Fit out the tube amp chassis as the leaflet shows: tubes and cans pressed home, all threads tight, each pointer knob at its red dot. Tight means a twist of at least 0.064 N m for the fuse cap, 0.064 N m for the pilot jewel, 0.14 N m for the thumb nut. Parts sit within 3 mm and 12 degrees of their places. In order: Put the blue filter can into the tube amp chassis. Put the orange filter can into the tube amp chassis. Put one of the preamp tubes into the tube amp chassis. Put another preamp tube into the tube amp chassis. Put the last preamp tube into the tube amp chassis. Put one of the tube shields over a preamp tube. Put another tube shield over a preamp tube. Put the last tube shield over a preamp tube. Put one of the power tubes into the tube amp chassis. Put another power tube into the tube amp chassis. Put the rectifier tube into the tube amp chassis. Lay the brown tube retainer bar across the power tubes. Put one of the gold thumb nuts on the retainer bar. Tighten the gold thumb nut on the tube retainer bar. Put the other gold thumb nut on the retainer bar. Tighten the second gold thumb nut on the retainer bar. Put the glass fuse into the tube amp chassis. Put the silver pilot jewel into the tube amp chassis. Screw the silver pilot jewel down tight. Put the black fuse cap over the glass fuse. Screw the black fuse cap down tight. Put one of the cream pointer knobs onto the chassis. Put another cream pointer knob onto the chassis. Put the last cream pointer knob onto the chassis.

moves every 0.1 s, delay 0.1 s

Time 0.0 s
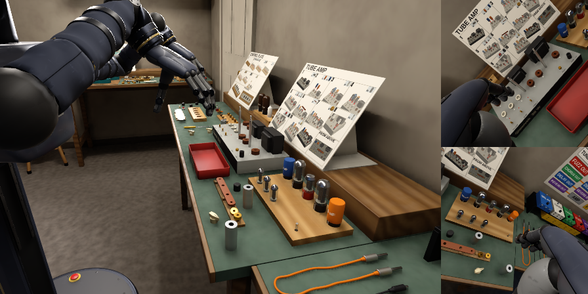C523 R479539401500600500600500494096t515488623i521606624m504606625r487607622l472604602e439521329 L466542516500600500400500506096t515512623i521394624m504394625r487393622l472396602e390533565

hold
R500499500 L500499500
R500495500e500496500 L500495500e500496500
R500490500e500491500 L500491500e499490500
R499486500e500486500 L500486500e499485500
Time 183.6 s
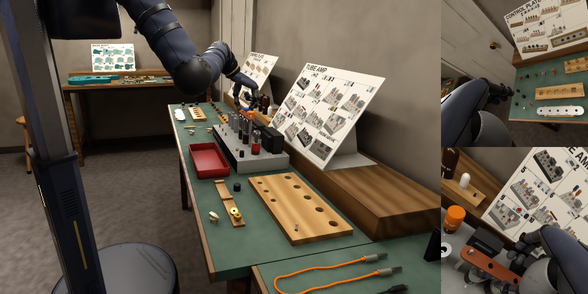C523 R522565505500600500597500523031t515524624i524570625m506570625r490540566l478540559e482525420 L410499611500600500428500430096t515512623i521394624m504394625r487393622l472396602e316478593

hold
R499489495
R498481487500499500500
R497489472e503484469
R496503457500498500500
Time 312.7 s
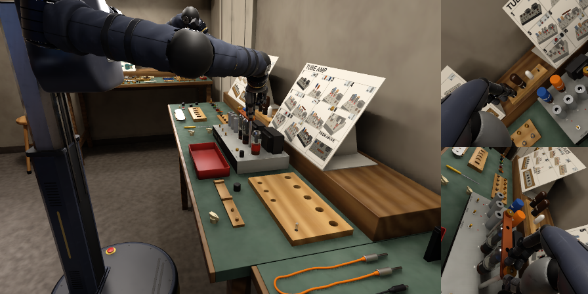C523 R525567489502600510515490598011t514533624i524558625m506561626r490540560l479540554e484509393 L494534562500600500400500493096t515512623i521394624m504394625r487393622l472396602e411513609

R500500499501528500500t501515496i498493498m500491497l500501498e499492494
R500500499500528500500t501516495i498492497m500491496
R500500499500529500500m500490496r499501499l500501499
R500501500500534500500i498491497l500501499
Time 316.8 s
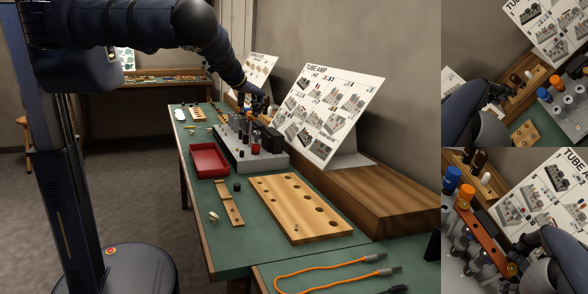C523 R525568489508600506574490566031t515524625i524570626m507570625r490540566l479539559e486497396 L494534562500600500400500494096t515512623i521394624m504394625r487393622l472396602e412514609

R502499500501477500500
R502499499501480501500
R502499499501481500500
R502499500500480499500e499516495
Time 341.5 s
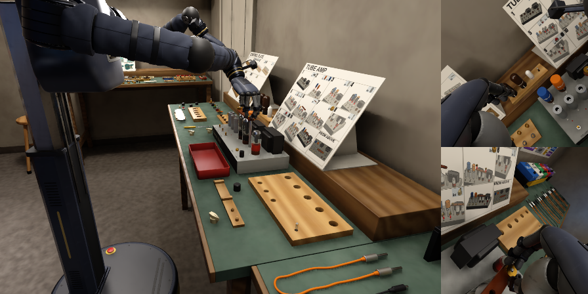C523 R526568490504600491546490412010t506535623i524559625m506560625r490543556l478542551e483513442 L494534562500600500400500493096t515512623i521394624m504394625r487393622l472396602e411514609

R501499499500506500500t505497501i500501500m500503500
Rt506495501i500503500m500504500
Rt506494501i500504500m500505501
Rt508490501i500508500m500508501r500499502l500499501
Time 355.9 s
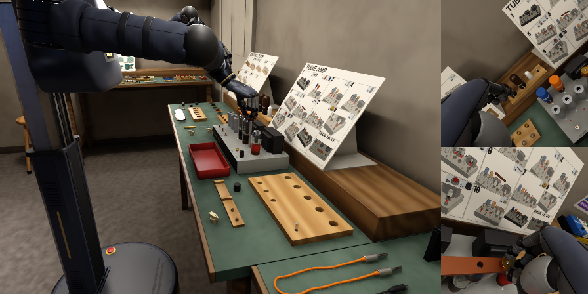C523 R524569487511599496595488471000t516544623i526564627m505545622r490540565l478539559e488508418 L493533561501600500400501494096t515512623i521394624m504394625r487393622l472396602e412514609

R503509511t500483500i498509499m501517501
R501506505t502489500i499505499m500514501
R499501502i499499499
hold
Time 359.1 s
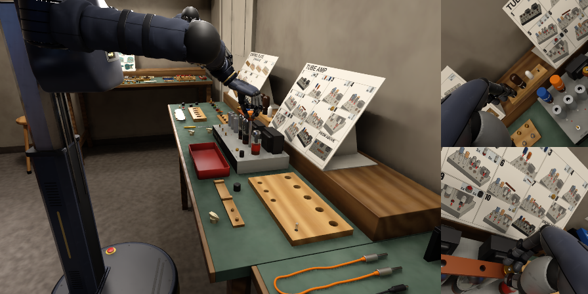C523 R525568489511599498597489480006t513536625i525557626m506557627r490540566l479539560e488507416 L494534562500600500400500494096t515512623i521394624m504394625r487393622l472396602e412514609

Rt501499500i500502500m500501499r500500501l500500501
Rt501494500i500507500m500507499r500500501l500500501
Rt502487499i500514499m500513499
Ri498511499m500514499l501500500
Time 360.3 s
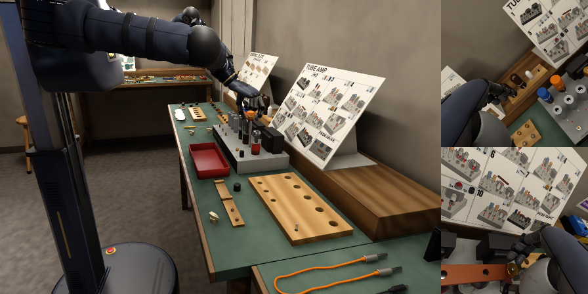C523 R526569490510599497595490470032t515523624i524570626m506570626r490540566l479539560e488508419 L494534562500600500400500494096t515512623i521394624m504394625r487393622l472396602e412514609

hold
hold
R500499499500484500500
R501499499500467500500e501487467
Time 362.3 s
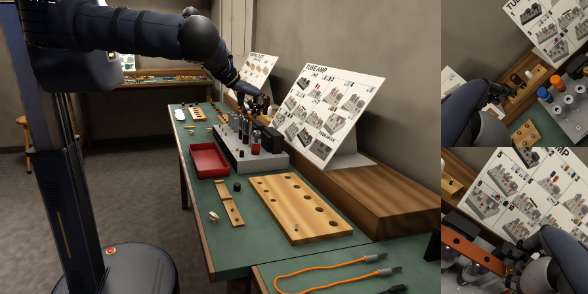C523 R525568490510599502598489518008t515535625i525557626m506560626r490540567l479539560e488504405 L494534562500600500400500494096t515512623i521394624m504394625r487393622l472396602e412514609

R502504500500520500500t503526489i496483494m499484494r500500497l500500497
R502504499500520500500t504534482i495480491m498479490r500500497l501500497
R502504499499521500500r500500497
R502507497499520500500t502522490i497490495m498483492l501500499
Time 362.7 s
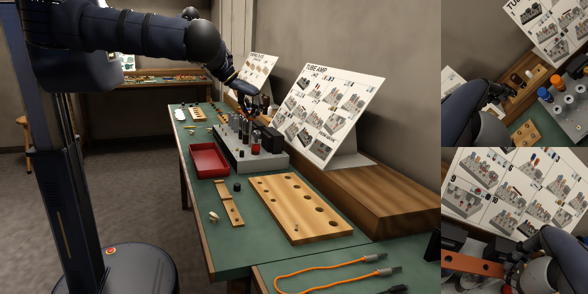C523 R525567490511599500599489489000t516541623i524550625m508561627r490540564l479539558e488506414 L494534562500600500400500493096t515512623i521394624m504394625r487393622l472396602e412514609

R503509496499513501500t502506498i499498499m495491496r500500501l499500500
Rt503496502i500503501m496498499l499500501
Rt504494502i501505502m497500499
Rt504493501i501506501m499502499
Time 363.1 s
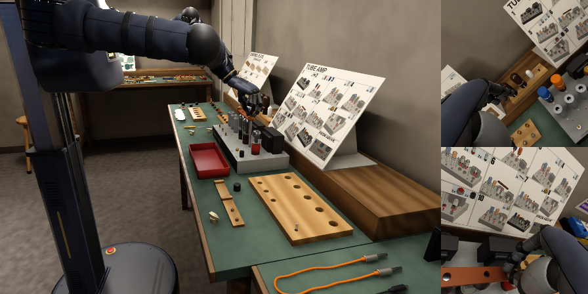C523 R525567491511599497595489471000t513542623i523549624m509562628r490540564l479539557e488508419 L494534562500600500400500493096t515512623i521394624m504394625r487393622l472396602e412514609

Rt503492501i501506500m499504499
Rt503481502i500520501m499511499r500500501l500500501
Rt503476503i500523501m499512499
Rt503472503i499519501m498508499r500500502l501500501
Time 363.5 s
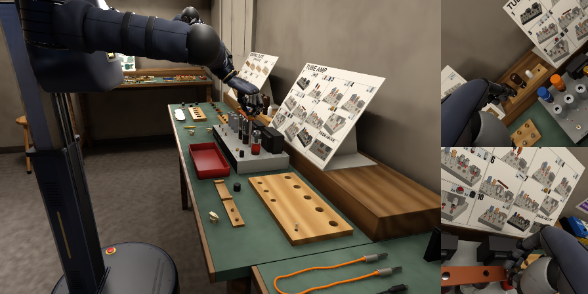C523 R525567490511599497595489471005t514541621i524555624m507567626r490540564l478539558e488508419 L494534562500600500400500494096t515512623i521394624m504394625r487393622l472396602e412514609

Rt500472503i500505500m499499499l501500501
Rt499471503i500498501m500496500
Rt498482502
Rt498506500i500498500
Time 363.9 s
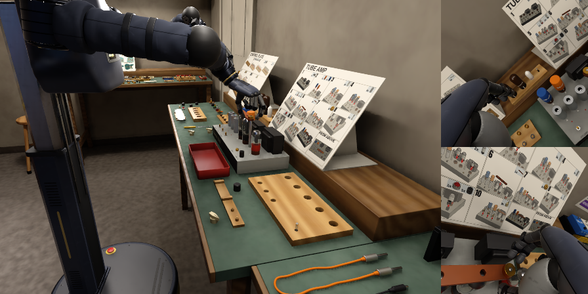C523 R525569489509600497595490470042t517514624i524572625m506572625r490540566l479539559e488509419 L494534562500600500400500494096t515512623i521394624m504394625r487393622l472396602e412514609

Rt499513500
Rt499512500
hold
Rt500503500
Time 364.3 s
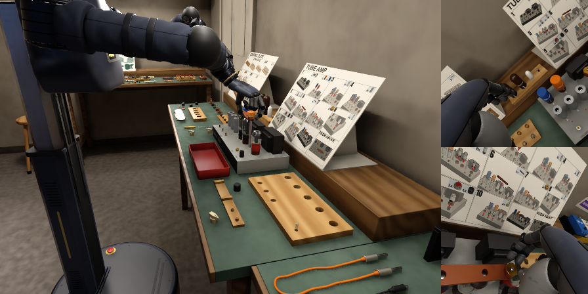C523 R525569489510599497595490470034t515521624i524570625m507570625r490540566l479539559e488509419 L494534562500600500400500494096t515512623i521394624m504394625r487393622l472396602e412514609

Rt500501500m500499500
Rt500505499i500497500m500496499r500500499l500500499
R500496500t500502500i500499500m500499500r499500500l500501500
R500490499t500506499i500497500m500497499r500501498l500500499
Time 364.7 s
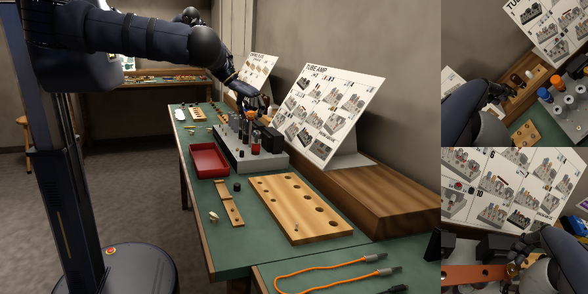C523 R526569490510599497595490470030t515524624i524569625m507569625r490540566l479539559e488509419 L494534562500600500400500494096t515512623i521394624m504394625r487393622l472396602e412514609

R500487500t500498500i500501500m500502500r500500501l500500501e501491498
R500486500e501490498
R500489500t500497501i500502500m500502501r500500501e501492500
hold
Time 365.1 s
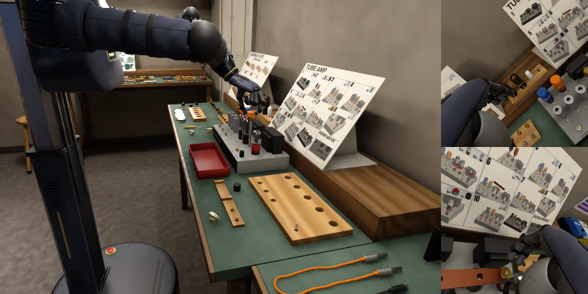C523 R526564489510599497595490470028t515525624i524568625m507569625r490540566l479539559e488505419 L494534562500600500400500494096t515512623i521394624m504394625r487393622l472396602e412514609

hold
hold
hold
R500502500500479501500t500499500i500501500
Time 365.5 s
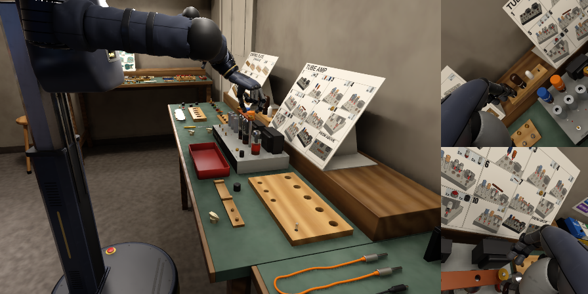C523 R526563489510599497595490470030t515524625i524569625m507569626r490540566l479539560e488505419 L494534562500600500400500494096t515512623i521394624m504394625r487393622l472396602e412514609

R501505499500458502500e498494456
R501507497500449502500e496491451
R500507497500448501500e493493455 Le499498501
R500507498501449501500e492494461
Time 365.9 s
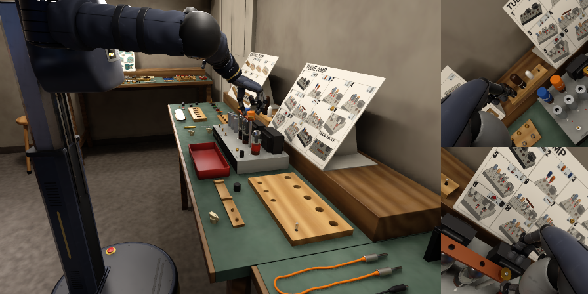C523 R526565489508600501596492527031t515524624i524570625m507569626r490540566l479539560e488502405 L494534562500600500400500494096t515512623i521394624m504394625r487393622l472396602e412514609

R500506500501452501500e494486473
R500506500501469500500e498485489
R501505500501488499500t500504500i500497500m500496500
R500504500t500506500i500496500m500494500
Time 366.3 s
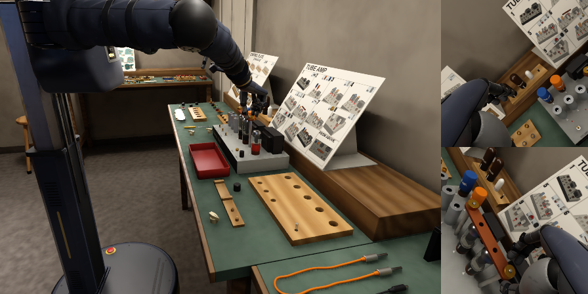C523 R526568489506600505567493573031t515524625i524570625m507569626r490540566l479539560e486497395 L494534562500600500400500494096t515512623i521394624m504394625r487393622l472396602e412514609

Ri500496500
Rt500505500i500495500m500494500
Rt500504500i500499500m500494500
Rt500504500i500501500m500494500
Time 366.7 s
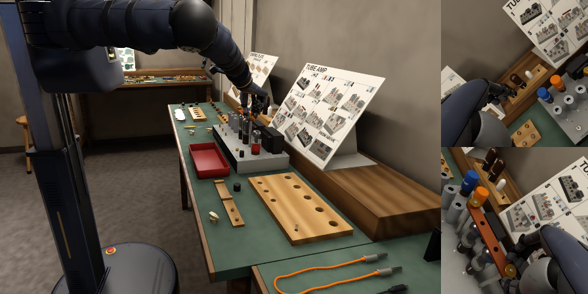C523 R526569489506600505567492574019t515530625i524567626m507562626r490540566l478539560e486498395 L494534562500600500400500494096t515512623i521394624m504394625r487393622l472396602e412514609

Rt500505500i500501500m500494500
Rt500506500m500494500
R499501501500501500500t500506500
R499502502500507500500t500508499m500499499
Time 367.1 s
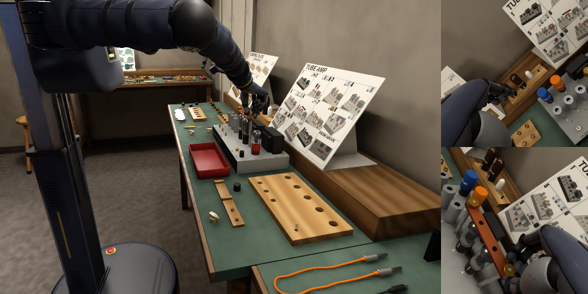C523 R526568489506600505567492573015t515532625i524568626m506557627r490540566l478539560e486497394 L494534562500600500400500494096t515512623i521394624m504394625r487393622l472396602e412514609

R498502502500514500500
R498501503501519500500t502514495i499493498m499493496r500500499l500500499
R498502504501520500500t504525490i498487496m499486494r500500497l501500497
R499502504500520500500t506534483i498483494m499482491
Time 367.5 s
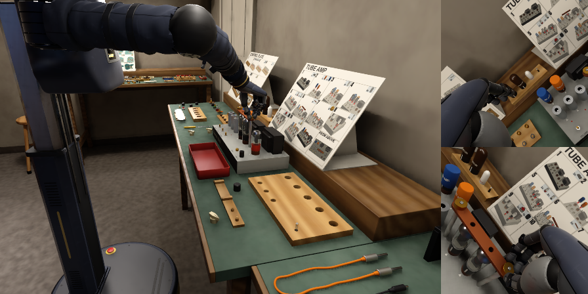C523 R526568488507600504582492557006t514538624i523564625m506553624r490540566l478539559e486500395 L494534561500600500400500494096t515512623i521394624m504394625r487393622l472396602e412514609

R499501505500520500500t506531484r500500497l501501497
R499501507501520500500t506526486i498488496m500493496r500500497l501501497e504503519
R496501511501518501500t505521488e504501521
R496500509500512500500t505512493r500500497l500500498e502503514 L498501504
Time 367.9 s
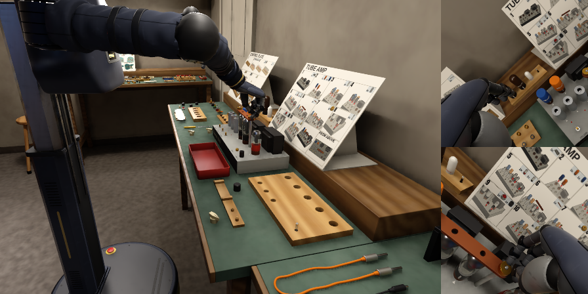C523 R527569487508600502595492530000t513556617i523558623m505541618r490540562l479540555e487503400 L495534561500600500400500494096t515512623i521394624m504394625r487393622l472396602e412514609

Ri499491497r500500497l500500498
Rl500500498 L499500501
Rr500501497l500501498
hold
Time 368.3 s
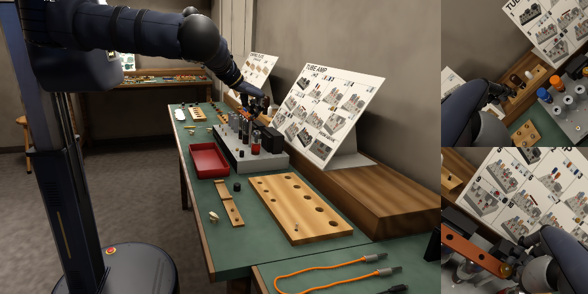C523 R527569487508600502597491523000t513556617i523558623m505540618r491540559l479540553e487504403 L494534561500600500400500494096t515512623i521394624m504394625r487393622l472396602e411513609

Rt504502499i499494498m500502501r499500500l500500501
Rt501482506i500503500m501515505r500498503
Rt501472509i500510502m501526507r500499506l500499506
Rt500471509i500510502m501528507l500499504
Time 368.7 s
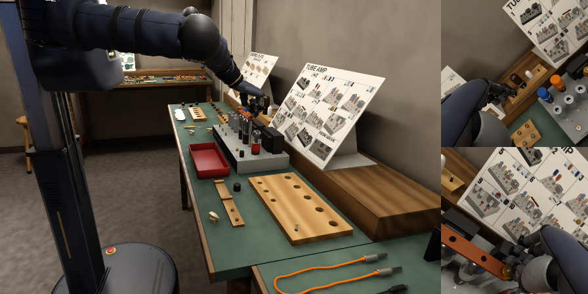C523 R527568488509600502597491523000t516557616i524561624m505543618r490540559l479540553e487504403 L494534562500600500400500493096t515512623i521394624m504394625r487393622l472396602e411513609

Rt498462509i500507501m501526507r500500504
Rt498459507m501511501l500500502
Rt499455507m501502500r500500502
Rt500455505l500500502
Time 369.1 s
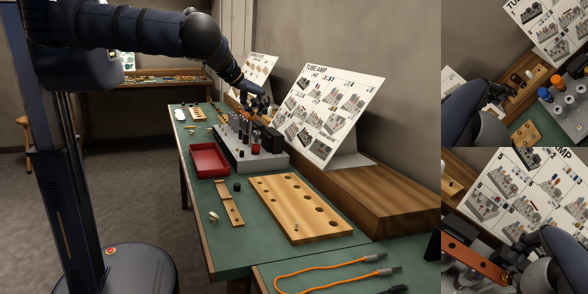C523 R528567490509600503597490524013t516542619i524569625m506571625r490539564l479539558e487503404 L494535562500600500400500493096t515512623i521394624m504394625r487393622l472396602e411513609

R493508498t499455504m500499500
Rt499454504r500501501
Rt500467502
Rt499511501
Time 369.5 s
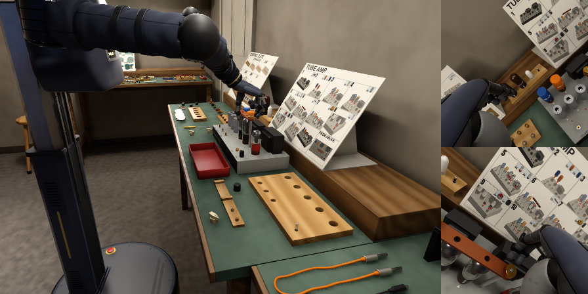C523 R526569489508600502597492524055t516500624i524570625m506570625r490540566l478539559e487504404 L494534562500600500400500494096t515512623i521394624m504394625r487393622l472396602e411513609

Rt499524501
Rt499523501
hold
Rt500505500
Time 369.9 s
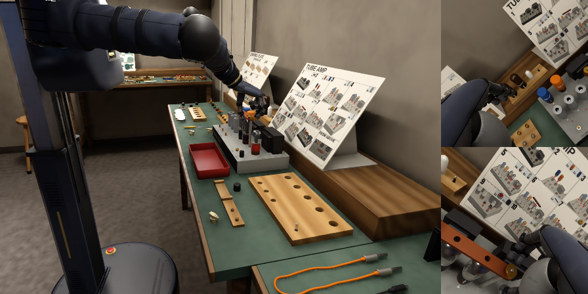C523 R526569489508600502597492524034t515520625i524570625m506570625r490540566l478539559e487504404 L494534562500600500400500494096t515512623i521394624m504394625r487393622l472396602e411513609

hold
R500499500500485499500
R499498499500463499500
R499498497501457499500e494485470
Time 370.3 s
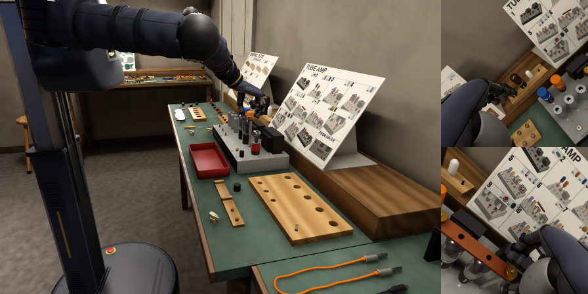C523 R526569490508600503592491539032t515523625i524570625m506570625r490540566l478539559e487503402 L494534562500600500400500494096t515512623i521394624m504394625r487393622l472396602e411513609

R500498498501463499500
R500499499501469500500e500476494
R501499500501471500500
R502499500501475500500 L500501501
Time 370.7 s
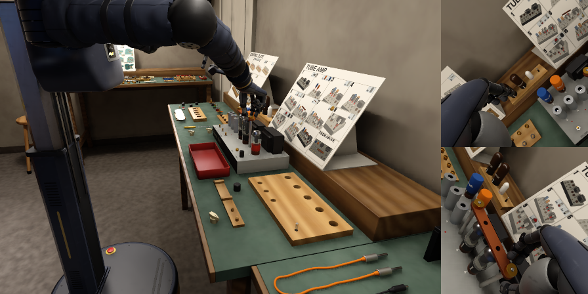C523 R525568489506600507559491580032t515523625i524570625m506570625r490540566l478539559e486496394 L494534562500600500400500494096t515512623i521394624m504394625r487393622l472396602e411513609

R502499500500478500500
R501499499500479500500e499521496
R500500499501479500500e498537494
R500500499501480500500e497540497
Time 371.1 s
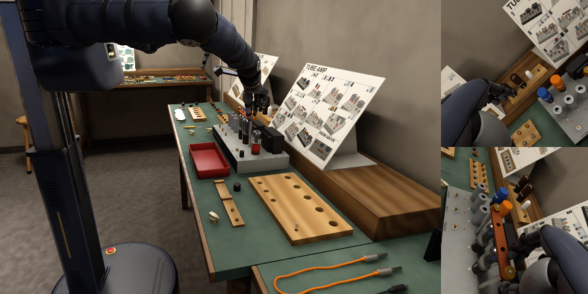C523 R526568489503600509530490595032t515523625i524570625m506570625r490540566l478539559e486495394 L494534562500600500400500494096t515512623i521394624m504394625r487393622l472396602e411513609

R500499500500486500500
Rt500504499i500497500m500497500
Rt500506499i500496500m500495500
Ri500496500
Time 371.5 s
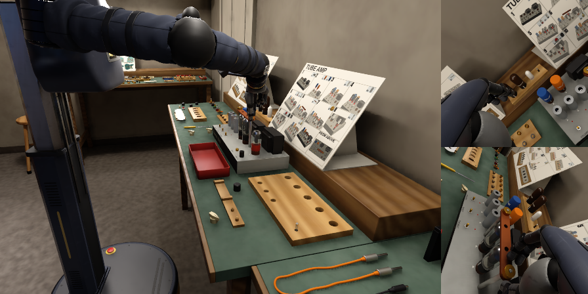C523 R526568489502600510515490598028t515525624i524568625m506569625r490540566l478539559e485505394 L494534562500600500400500494096t515512623i521394624m504394625r487393622l472396602e411513609

Rt500504500i500496500m500495500
Ri500496500m500495500
Rt500503500i500495500m500495500
Rt500503500i500495500m500495500
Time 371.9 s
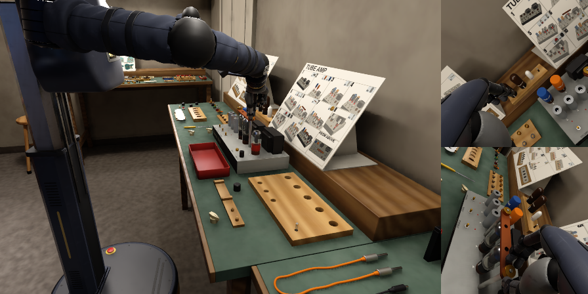C523 R526568489502600510515490598018t515530624i524563625m506562625r490540566l478539559e485505394 L494534562500600500400500494096t515512623i521394624m504394625r487393622l472396602e411513609

Rt500504500i500495500m500495500
R500500500500501500500t500499500i500495500m500500499
R500500500501507500500t500504499i499498499m500497499
R500501499500515500500t502517494i498493497m499492496r500500498l501500499
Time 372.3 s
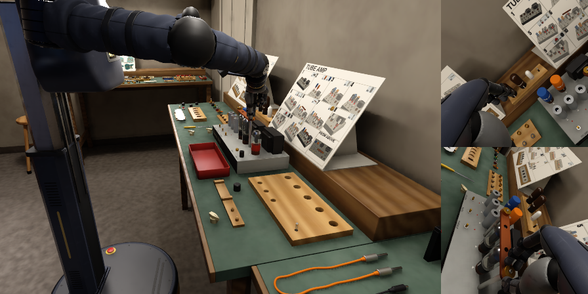C523 R526568489502600510516490598015t515529625i524559626m506560625r490540566l478539559e485505394 L494534562500600500400500494096t515512623i521394624m504394625r487393622l472396602e411513609

R500500499500519500500t503526491i498490496m499488495r500500497l501500497
R500500499500520500500
R500500500500520500500t504522492m500488495r500500497
R500500500500520500500r499500497l500500498
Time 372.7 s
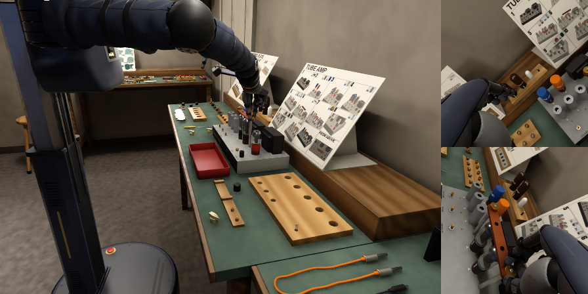C523 R526568489504599509542490590011t513533624i524558625m506559625r491540563l479539557e485498393 L494534562500600500400500494096t515512623i521394624m504394625r487393622l472396602e411513609

R500500500500521500500t506522492i497490496l500500498
R500500500500521500500t508524491i497489496m499486493r500500497l500501498
R500500500500521500500t510527489i497488495m499484492l501501498
R501500500500521500500t511530487i497487495m498482491r500501497l500501498
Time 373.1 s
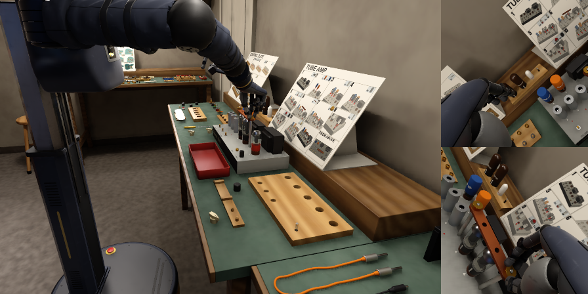C523 R525568489507599508566490574010t510533624i524556625m507560626r490540560l479540554e485497393 L494534562500600500400500494096t515512623i521394624m504394625r487393622l472396602e411513609

R501501499500521500500t510531486i497488495m498481490l500501498e502507508
R500504500500520500500t505522490m499486493
R501504500499520500500t506522489r500501499l500501498
R501504499499521501500t507523489i498489495r500501499
